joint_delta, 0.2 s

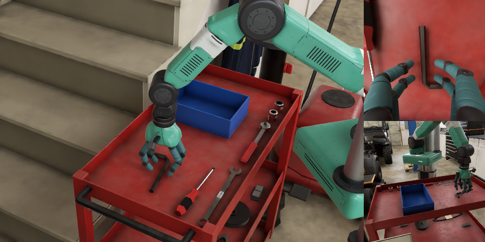R joints -66 54 90 0 37 13, 277 499 803, 0 0 -100, 59 80 0, 41, tips 18 -29 147, 18 29 147, -18 29 147, -18 -29 147. Torso joints 783. Camera -741 803 1713, 77 -27 -58, -30 -95 4

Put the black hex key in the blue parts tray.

R500505501500494500501t500500500i500501500m500501500
